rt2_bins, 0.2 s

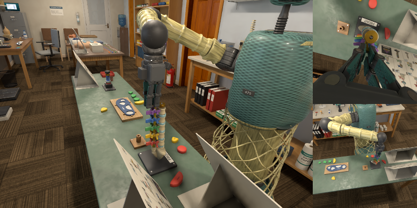R 742 -104 1037, 1 0 -100, 19 98 0, 8. Base. Camera 1103 365 1316, -57 -70 -44, -78 62 3

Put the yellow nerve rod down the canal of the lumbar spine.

0 128 129 128 128 128 128 187 128 128 128
